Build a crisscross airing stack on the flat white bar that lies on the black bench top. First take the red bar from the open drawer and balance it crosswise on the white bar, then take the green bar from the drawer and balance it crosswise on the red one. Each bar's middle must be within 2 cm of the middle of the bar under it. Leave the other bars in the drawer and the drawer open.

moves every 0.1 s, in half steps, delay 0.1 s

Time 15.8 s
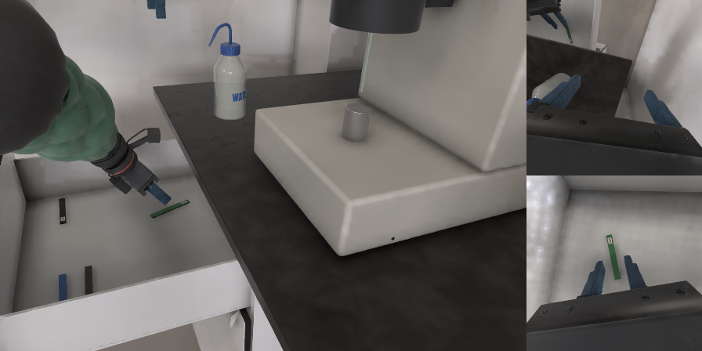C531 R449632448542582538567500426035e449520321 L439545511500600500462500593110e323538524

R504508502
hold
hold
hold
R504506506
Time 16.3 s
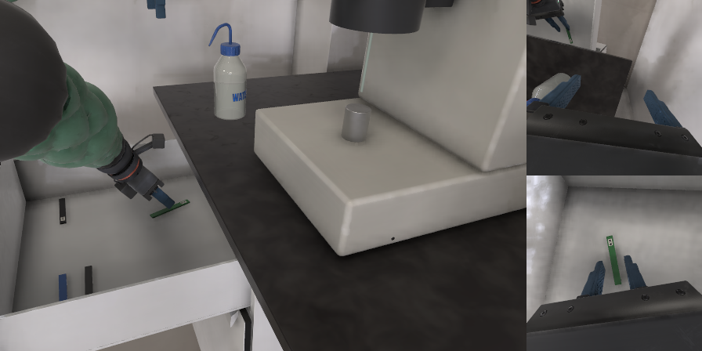C531 R450635449542582539567500426035e448522322 L439545511500600500462500593110e323538524

R509518513
R511522513
R509518509
R504510506
R502504502
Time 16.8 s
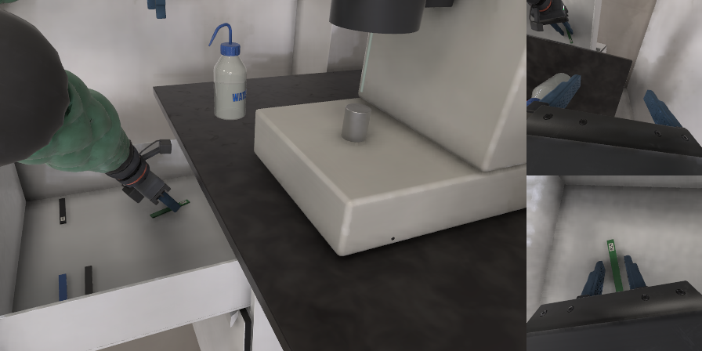C531 R453640452542582538567500426035e446525325 L439545511500600500462500593110e323538524

hold
hold
R498496498500500500466
hold
hold
hold
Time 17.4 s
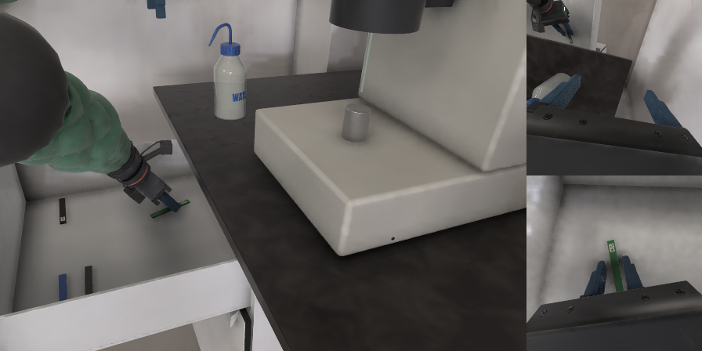C531 R453640452542582538567500426018e446525326 L439545511500600500462500593110e323538524

hold
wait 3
R493488492
R487476487
R480458479
R472442472e515468483
